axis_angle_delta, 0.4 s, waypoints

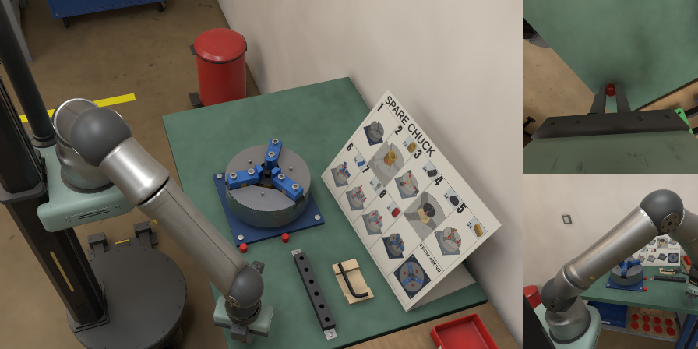R 279 -519 20, 0 0 -100, 86 -51 0, 17. Base. Camera 155 -968 1140, 21 59 -78, 95 -31 1

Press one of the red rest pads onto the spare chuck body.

position: 0.0 0.1 0.9; rotation: 0.50 -0.84 0.22 0.4; gripper: 0.0
base: 0.0 0.1 0.0
